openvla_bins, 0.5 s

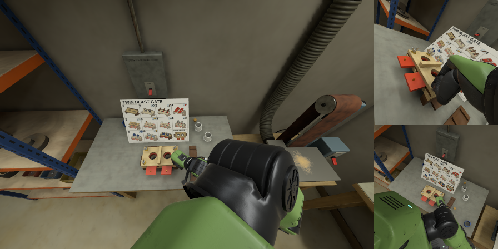R -68 215 707, -25 50 83, -66 -71 23, 0, tips 21 44 80, 18 46 124, 6 43 75, -10 40 66. Base. Head -49 52. Camera 778, 0 -62 -78

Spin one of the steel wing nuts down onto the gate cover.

119 119 135 130 128 130 0 128 128 128 128 129 129 128 128 128 128 128 128 128 128 128 128 128
